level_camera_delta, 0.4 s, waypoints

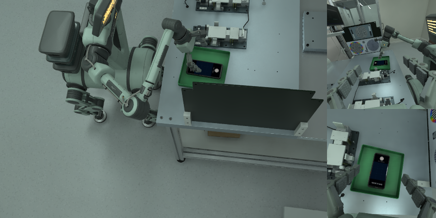R 13 1402 776, 45 89 -11, -23 0 -97, 116. L 22 1211 1121, -12 24 -96, -99 -5 11, 116. Camera 1512, -10 93 36, 99 11 0

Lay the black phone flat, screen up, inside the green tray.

done
